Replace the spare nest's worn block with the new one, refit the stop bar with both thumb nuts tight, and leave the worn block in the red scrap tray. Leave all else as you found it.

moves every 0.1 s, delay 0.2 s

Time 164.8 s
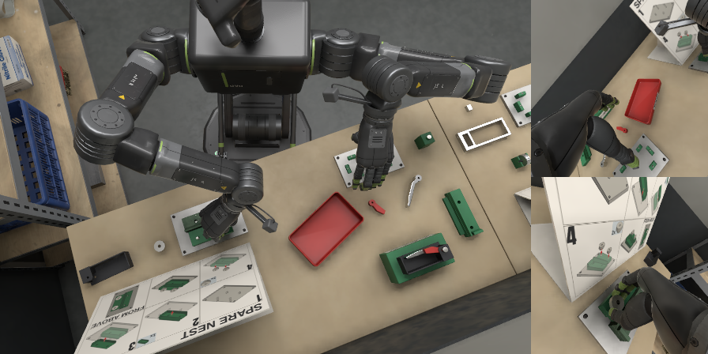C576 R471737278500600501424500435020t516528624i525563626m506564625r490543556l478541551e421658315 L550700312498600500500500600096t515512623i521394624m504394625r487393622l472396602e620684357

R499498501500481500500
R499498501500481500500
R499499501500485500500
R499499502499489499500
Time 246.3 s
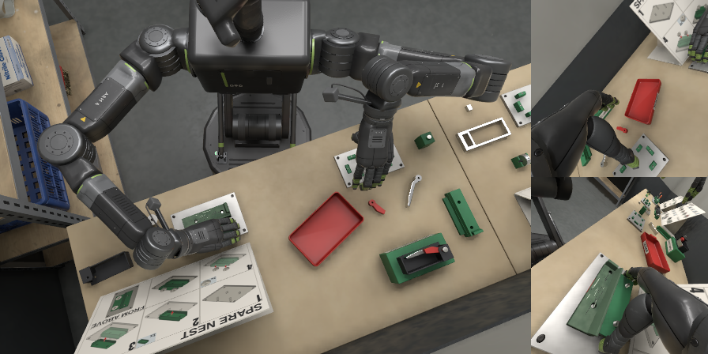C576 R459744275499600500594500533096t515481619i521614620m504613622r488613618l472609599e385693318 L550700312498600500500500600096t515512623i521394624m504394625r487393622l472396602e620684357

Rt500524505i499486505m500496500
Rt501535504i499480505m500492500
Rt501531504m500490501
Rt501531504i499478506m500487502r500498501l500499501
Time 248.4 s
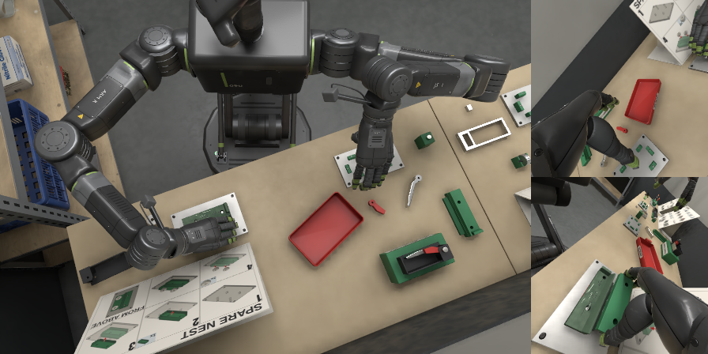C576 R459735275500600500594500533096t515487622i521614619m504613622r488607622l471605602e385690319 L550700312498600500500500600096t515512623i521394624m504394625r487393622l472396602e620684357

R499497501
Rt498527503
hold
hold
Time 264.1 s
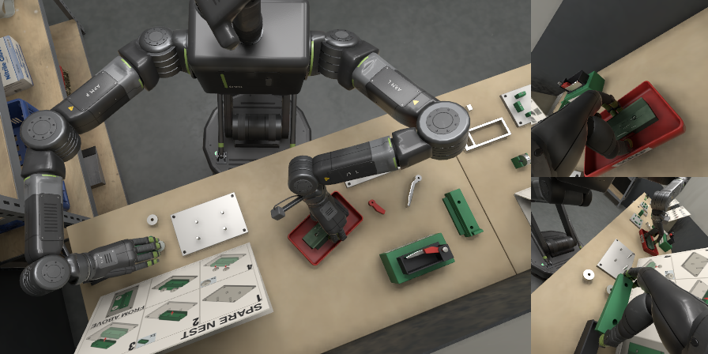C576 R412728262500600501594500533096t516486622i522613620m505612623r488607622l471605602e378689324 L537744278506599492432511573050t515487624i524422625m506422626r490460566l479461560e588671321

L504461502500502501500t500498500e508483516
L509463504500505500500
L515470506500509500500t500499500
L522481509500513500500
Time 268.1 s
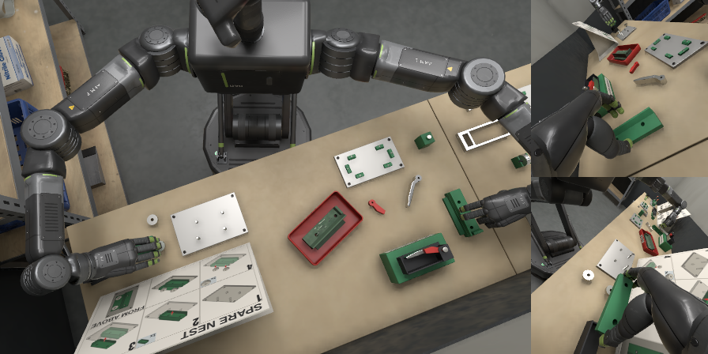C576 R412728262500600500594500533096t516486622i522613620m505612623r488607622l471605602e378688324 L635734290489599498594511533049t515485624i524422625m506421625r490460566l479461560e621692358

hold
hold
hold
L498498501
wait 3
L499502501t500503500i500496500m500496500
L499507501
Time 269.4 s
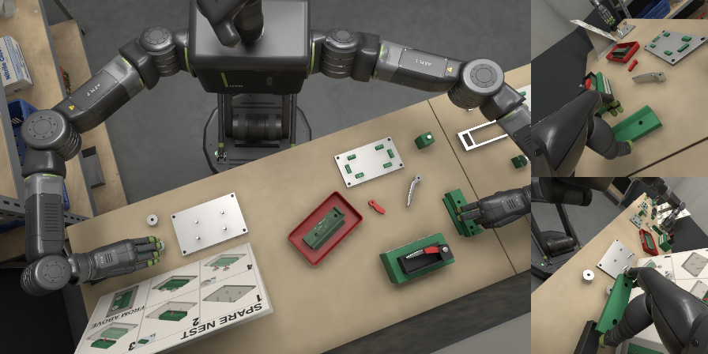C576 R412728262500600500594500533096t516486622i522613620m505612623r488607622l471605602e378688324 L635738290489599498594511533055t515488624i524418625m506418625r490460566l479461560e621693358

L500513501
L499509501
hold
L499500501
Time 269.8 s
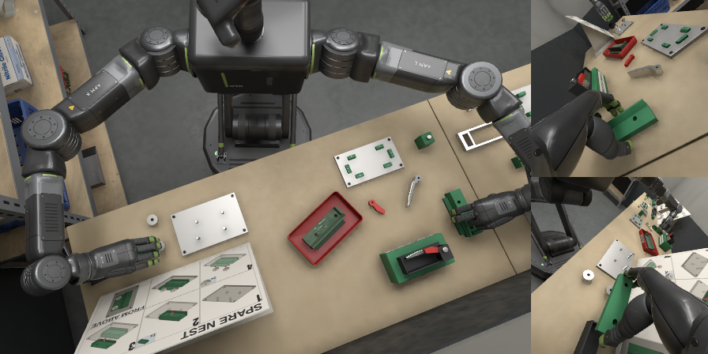C576 R412728262500600500594500533096t516486622i522613620m505612623r488607622l471605602e378688324 L635744289489599498594511533055t515488624i524418625m506418625r490460566l479461560e622695358

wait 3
Lt500494500i500505500m500505500
hold
Li500505500m500505500
Lt500496500i500505500m500505500
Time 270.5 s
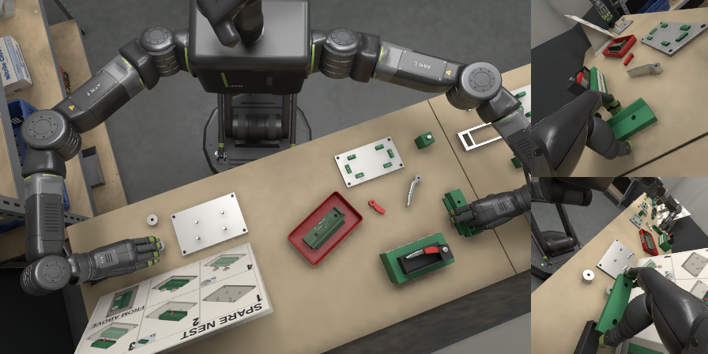C576 R412728262500600500594500533096t516486622i522613620m505612623r488607622l471605602e378688324 L635745289489599498594511533053t515487624i524419625m506419625r490460566l479461560e622696358

Lt500497500i500505500m500505500
Lt500497500i500505500m500505500
Lt500496500i500505500m500505500
Lt500501500i500501500m500501500
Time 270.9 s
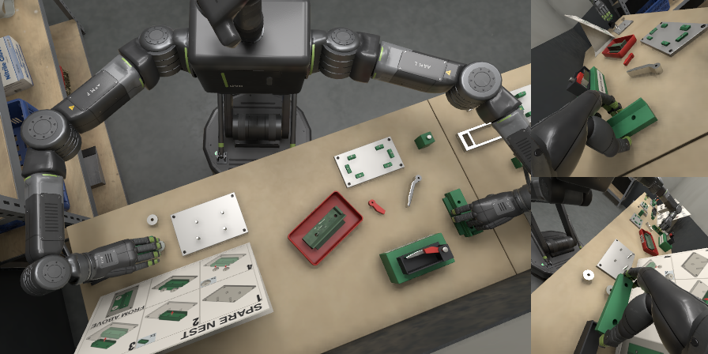C576 R412728262500600500594500533096t516486622i522613620m505612623r488607622l471605602e378688324 L635745289489599498594511533040t515481624i524426625m506426625r490460566l479461560e622696358

Lt501485497i499506499m500506498r500500498l500500498
L499499501t503469491i498514497m500514495r500500497
Lt505459484i498520494m499519492r500500497l501500497
Lm499519492r500500497
Lt504460484i498522493m499521492r500500497l501499497
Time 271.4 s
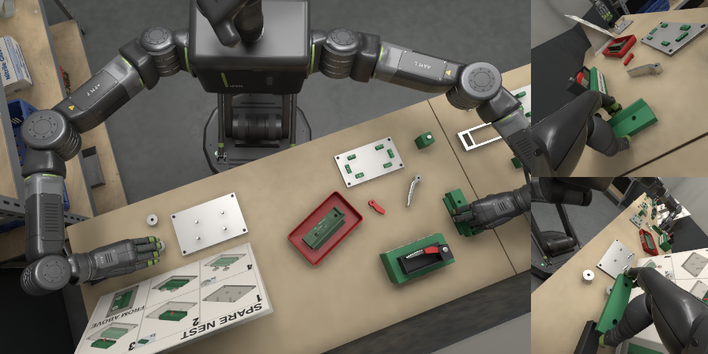C576 R412728262500600500594500533096t516486622i522613620m505612623r488607622l471605602e378688324 L635745289489599498594511533035t515478624i523429625m506428625r490460565l479461558e622696358

Lr500500497
Lr500500497l500500498
Lr500499497l500500498
hold
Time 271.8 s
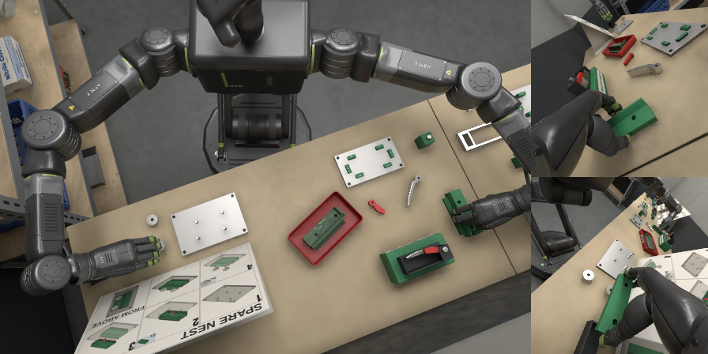C576 R412728262500600500594500533096t516486622i522613620m505612623r488607622l471605602e378688324 L635745289490599498594511533034t515478624i524429625m506429625r490460561l479460555e622696358

L499497501r500499497l500499498
L499492501
L499484502
L499474502r500499499l500499499
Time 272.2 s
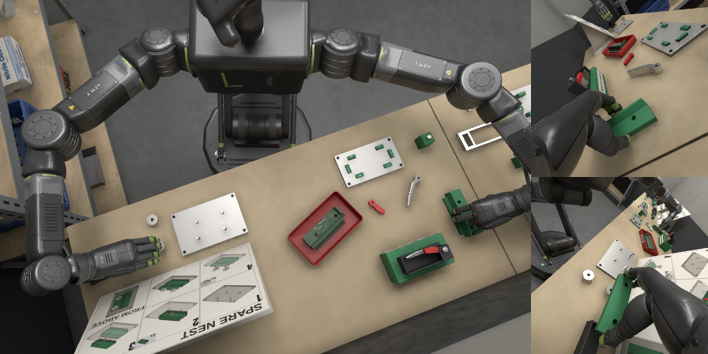C576 R412728262500600500594500533096t516486622i522613620m505612623r488607622l471605602e378688324 L635745289490599498594510533034t515478624i524429625m506429625r490459557l479460552e622696358

L499465503
L498457502
Re501500498 L496454503500498500500e498485500
L489458504500495500500
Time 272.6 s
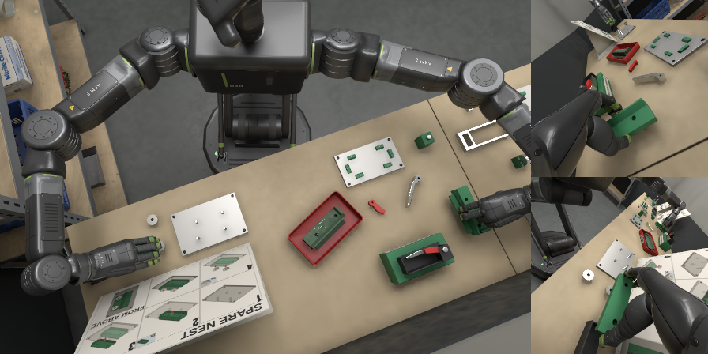C576 R412728262500600500594500533096t516486622i522613620m505612623r488607622l471605602e378688324 L635735290489599498594511533034t515478624i524429625m506429625r490458556l478458551e622694359

L481466506500491500500
L473478507501487500500
L467486507500483500500
L463491507500481500500
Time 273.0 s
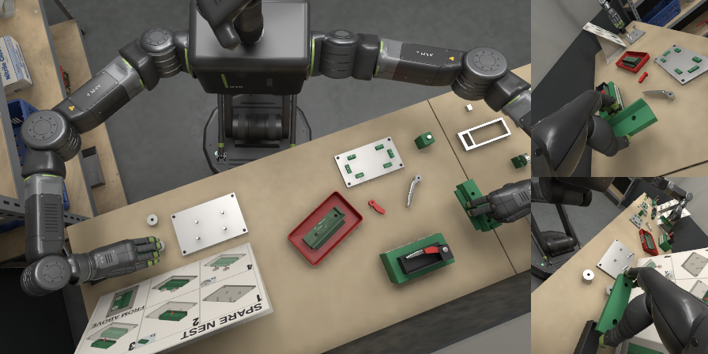C576 R412728262500600500594500533096t516486622i522613620m505612623r488607622l471605602e378688324 L630720291490599497590510541034t515478624i524429625m506429625r490458556l478458551e623690364

L461492507499481500500
L460492507499481501500
L461491507500481501500
L461491507500481501500
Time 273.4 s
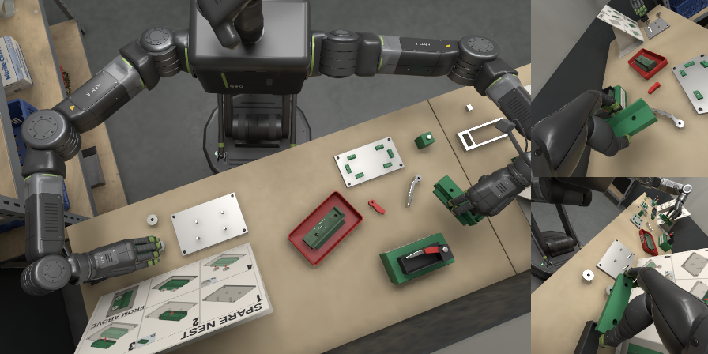C576 R412728262500600500594500533096t516486622i522613620m505612623r488607622l471605602e378688324 L615717293492600495577510563034t515478624i524429625m506429625r490458556l478458551e625699377

L461492507500481500500
L461494507500481501500
L460494507500482501500
L456496507500483501500e499503500
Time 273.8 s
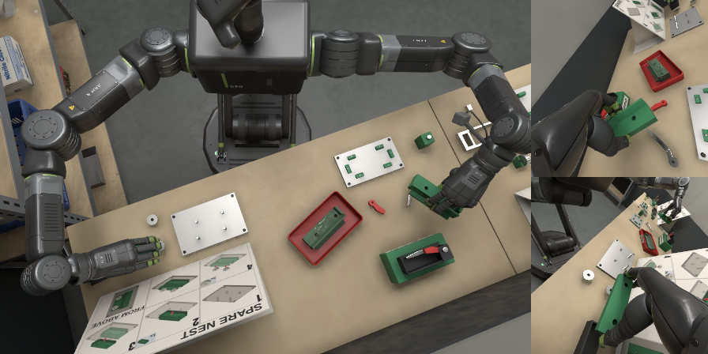C576 R412728262500600500594500533096t516486622i522613620m505612623r488607622l471605602e378688324 L598714296493599492554510583034t515478624i524429625m506429625r490458556l478458551e626705386

L453499506500484500500
L450501502500486500500
L448502499500487501500
L446502499500487501500
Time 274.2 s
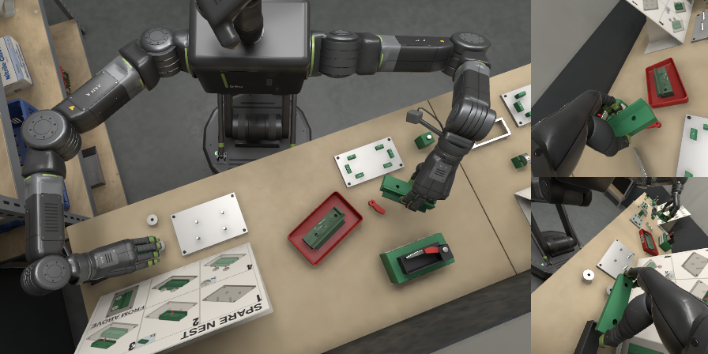C576 R412728262500600500594500533096t516486622i522613620m505612623r488607622l471605602e378689324 L582714297495599491537510593034t515478624i524429625m506429625r490458556l478458551e626706385

L447503500500487501500
L447505502500488500500e493464463
Re500503500 L446506502500488500500
L447504502499487501500e480452451
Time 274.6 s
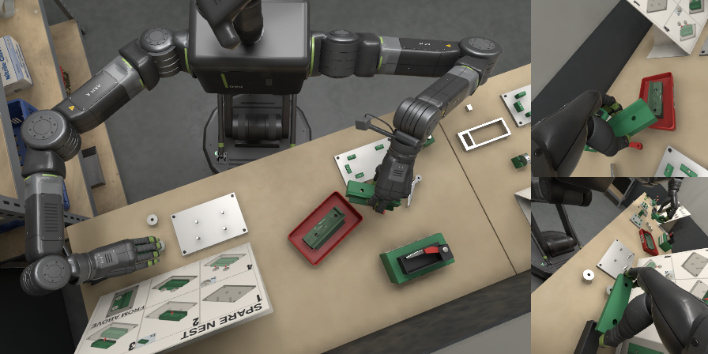C576 R412728262500600500594500533096t516486622i522613620m505612623r488607622l471605602e378689324 L561715297496599490520510598034t515478624i524429625m506429625r490458556l478458551e625697375

L448504502500487501500
L448502502500487501500
L447504502500487500500e450453441
L447503501500487500500
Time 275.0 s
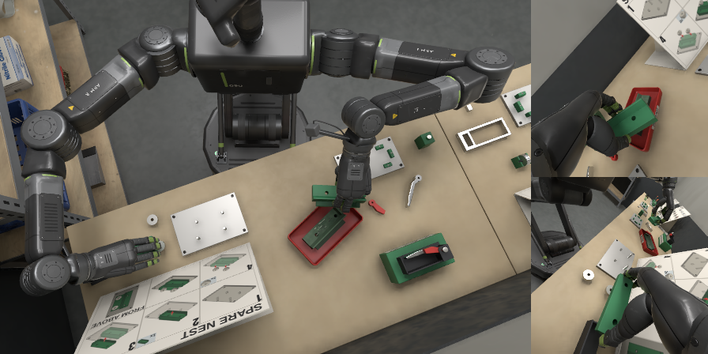C576 R412728262500600500594500533096t516486622i522613620m505612623r488607622l471605602e378689324 L540718297498599490503510599034t515478624i524429625m506429625r490458556l478458551e618678356

L448502500500488500500
L448502499500490501500e433470457
L449503496500491501500
L449503494500493501500
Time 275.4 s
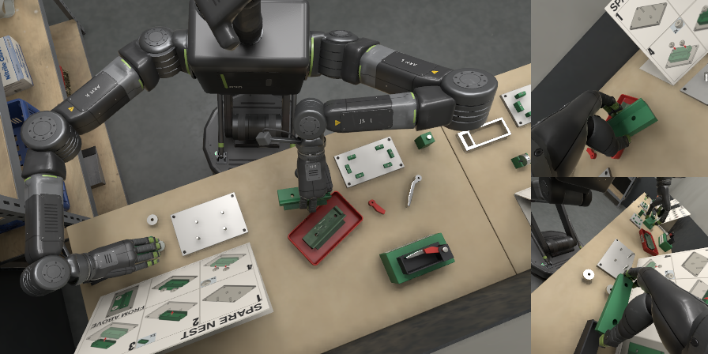C576 R412728262500600501594500533096t516486622i522613620m505612623r488607622l471605602e378689324 L515720296500599490484510598034t515478624i524429625m506429625r490458556l478458551e589658329

L449503492500495500500e438492476
L449502490499496500500
L450502489499497500500
L450503489500497501500
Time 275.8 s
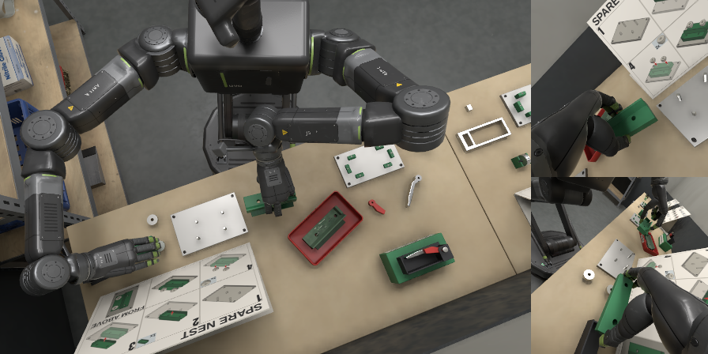C576 R412729262500600501594500533096t516486622i522613620m505612623r488607622l471605602e378689324 L497721294501599490476510597034t515478624i524429625m506429625r490458556l478458551e569654320

L451505490500497501500e446505491
L452505491499496501500
L452505492499496500500e448516493
L453508493500497500500e454530488
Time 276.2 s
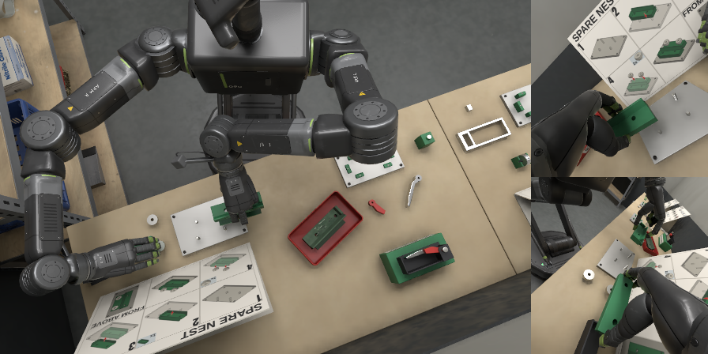C576 R412728262500600500594500533096t516486622i522613620m505612623r488607622l471605602e378689324 L476723289502599490471510595033t515478624i524430625m506429625r490458556l478458551e546655315

L459512492500498501500e460538487
L474519494499498501500e474541486
L488526498e487542486
L497523500e495534489
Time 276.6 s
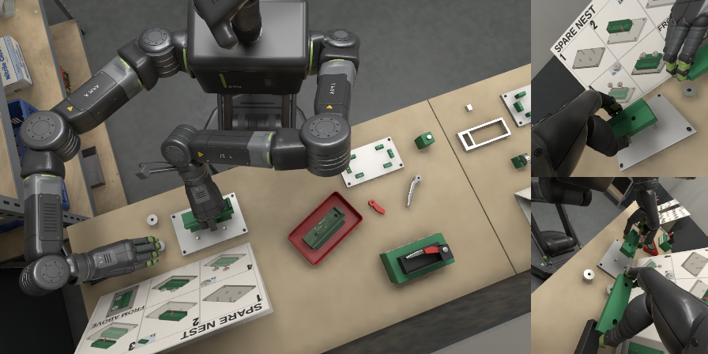C576 R412729262500600501594500533096t516486622i522613620m505612623r488607622l471605602e378689324 L457729285502599490467510594033t515478624i524430625m506429625r490458556l478458551e525669310

L500518502
L501508502
hold
L501499500
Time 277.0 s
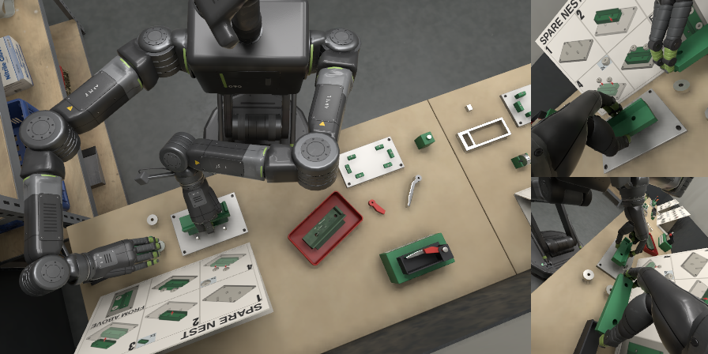C576 R412728262500600500594500533096t516486622i522613620m505612623r488607622l471605602e378689324 L456737285502599489466511594033t515478624i524430625m506429625r490458556l478458551e524678307

hold
hold
hold
hold
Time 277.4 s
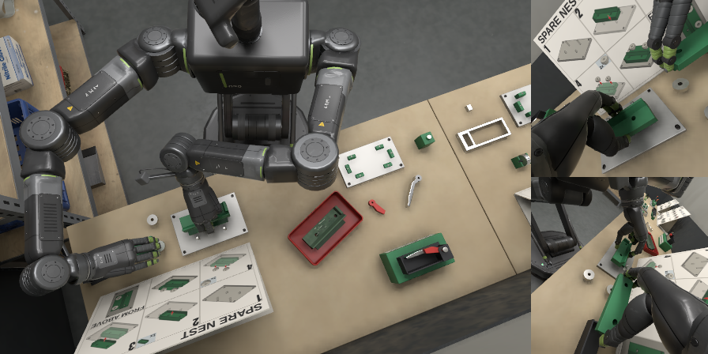C576 R412728262500600500594500533096t516486622i522613620m505612623r488607622l471605602e378689324 L456737285502599489467511594033t515478624i524430625m506429625r490458556l478458551e524679307

L502499501
L503499501
hold
hold
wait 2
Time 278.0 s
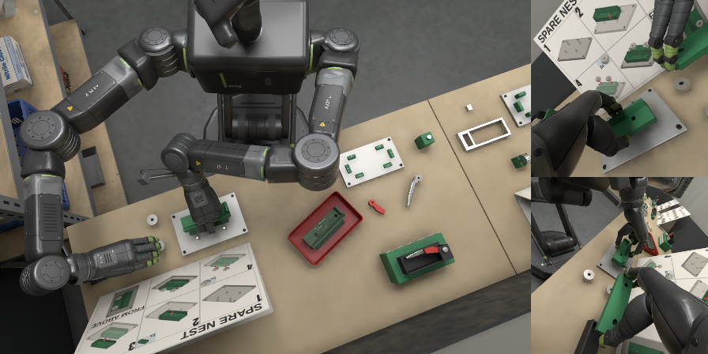C576 R412728262500600500594500533096t516486622i522613620m505612623r488607622l471605602e378689324 L457738285502599489467511594033t515478624i524430625m506429625r490458556l478458551e524679307

L500499502501500500500
L500500502
L500500502502499500500
L501500502
L501501502501500501500
L501502501501500501500
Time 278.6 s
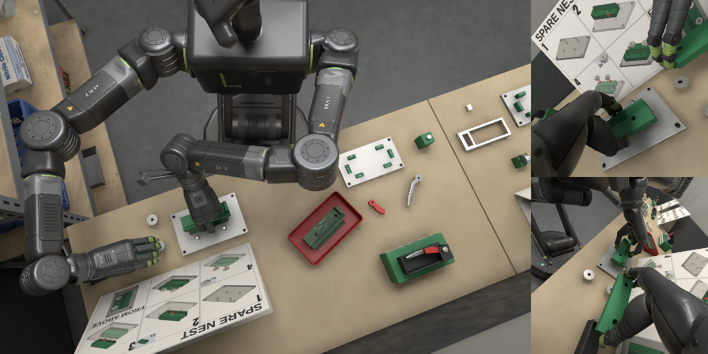C576 R412728262500600500594500533096t516486622i522613620m505612623r488607622l471605602e378689324 L456738285502600492466509594033t515478624i524430625m506429625r490458556l478458551e524679307

L501503500
L501503501
L501503501
L501502501e499508498
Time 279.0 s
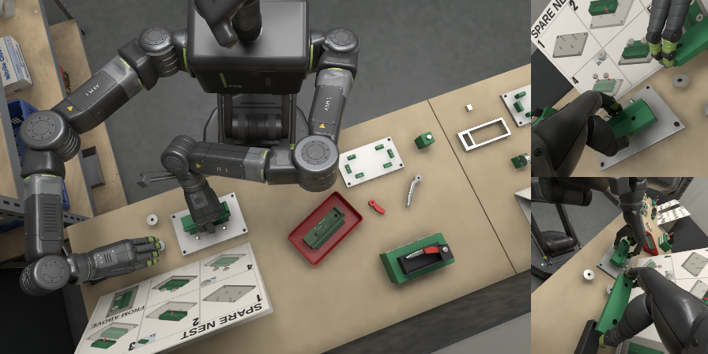C576 R412728262500600500594500533096t516486622i522613620m505612623r488607622l471605602e378689324 L456740285501600493466507594033t515478624i524430625m506429625r490458556l478458551e524680306

L501503501
hold
hold
L501501502
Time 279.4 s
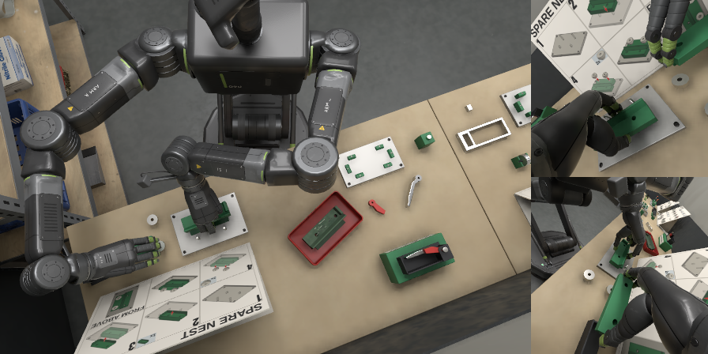C576 R412728262500600501594500533096t516486622i522613620m505612623r488607622l471605602e378689324 L456741285502600493466507594033t515478624i524429625m506430625r490458556l478458551e524682306

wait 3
L501501502500501500500
hold
L501501502500502501500
hold
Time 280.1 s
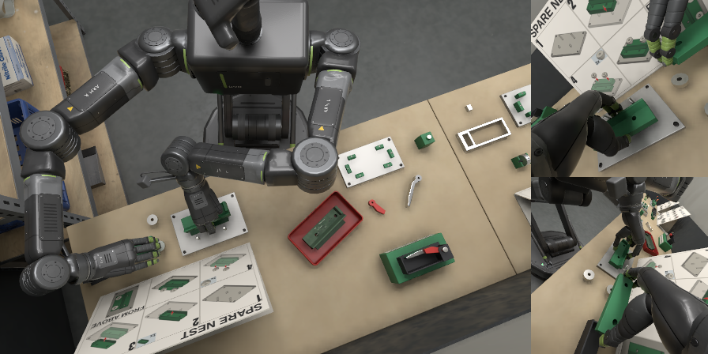C576 R412728262500600500594500533096t516486622i522613620m505612623r488607622l471605602e378689324 L456741285502600493466508594033t515478624i524429625m506430625r490458556l478458551e524682306

L502501501500501502500t503459483i497522493m500519493r499499499
hold
L502501502499500502500
hold
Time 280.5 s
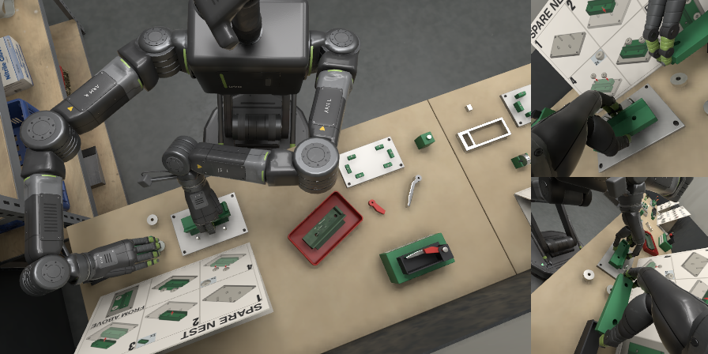C576 R412728262500600500594500533096t516486622i522613620m505612623r488607622l471605602e378689324 L456741285501600492467508594033t516478624i523429625m506430625r490458556l478458551e525682305

hold
L502501502500501501500
hold
hold
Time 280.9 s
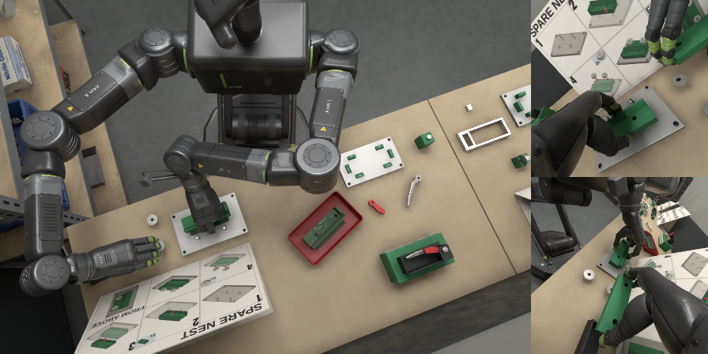C576 R412728262500600500594500533096t516486622i522613620m505612623r488607622l471605602e378689324 L456741285500600491467508594033t516478624i523429625m506430624r489457556l478458551e525682305

L502500502
L502499501
L502498502
L502497502
L502496502
L502495502
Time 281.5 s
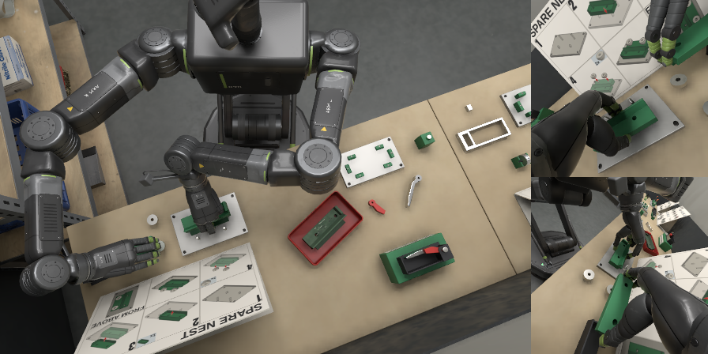C576 R412728262500600501594500533096t516486622i522613620m505612623r488607622l471605602e378689324 L456740285499600492468508594033t516478624i523429625m506430624r489457556l478458551e526682305

hold
L501496500
L500497500
hold
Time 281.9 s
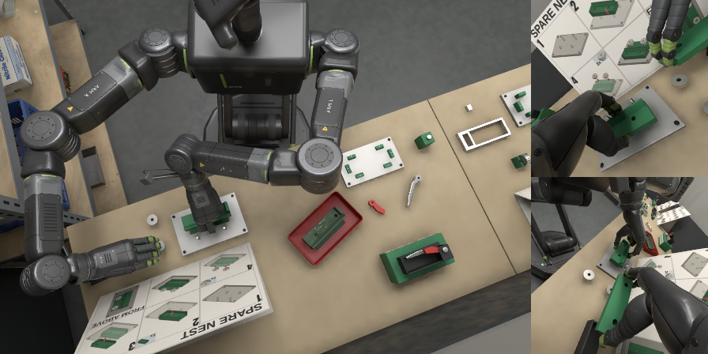C576 R412728262500600500594500533096t516486622i522613620m505612623r488607622l471605602e378689324 L457740285499600492468508594033t514478624i523430625m506429625r489457556l478458551e526682305

hold
hold
L501499501500499500500
L501500501
L501500501500498499500
